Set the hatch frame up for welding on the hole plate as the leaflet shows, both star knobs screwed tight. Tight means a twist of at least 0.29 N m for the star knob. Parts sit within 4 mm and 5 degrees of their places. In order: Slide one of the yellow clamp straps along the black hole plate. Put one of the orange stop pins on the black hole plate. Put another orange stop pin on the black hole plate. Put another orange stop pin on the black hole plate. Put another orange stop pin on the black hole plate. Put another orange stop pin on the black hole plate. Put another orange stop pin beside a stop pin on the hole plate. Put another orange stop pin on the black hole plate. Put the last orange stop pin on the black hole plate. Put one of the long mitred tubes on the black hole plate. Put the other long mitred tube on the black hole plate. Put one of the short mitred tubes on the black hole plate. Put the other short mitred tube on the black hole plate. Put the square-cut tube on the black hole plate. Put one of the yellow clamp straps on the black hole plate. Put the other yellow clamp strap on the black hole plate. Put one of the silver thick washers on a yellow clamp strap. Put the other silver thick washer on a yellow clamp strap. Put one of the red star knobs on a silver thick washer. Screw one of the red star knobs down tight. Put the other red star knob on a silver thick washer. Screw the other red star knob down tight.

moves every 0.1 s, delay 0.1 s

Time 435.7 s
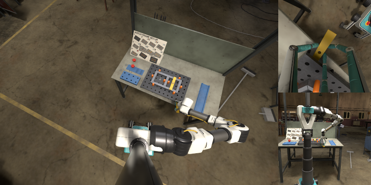C569 R602803323502599512401500511034t500470700i515510700m481511700e640675253

Rt500514496i486490493m517490494
Rt500515496i485489493m514489494
Rt500516496i487488494m509489496
R499498499i492488496m505489497
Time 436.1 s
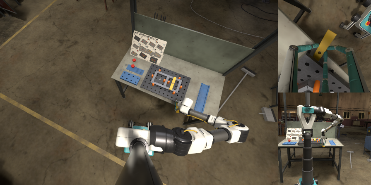C569 R602804323502599511401501511023t500472699i508509697m490510697e640675253

Rt500515497i494487497
Ri495486497m505488497
Rt500526492i483479490m516481491
Rt500539485i469472479m530473481
Rt500542484i467470478m531472480
Rt500543483i472471480m525472483
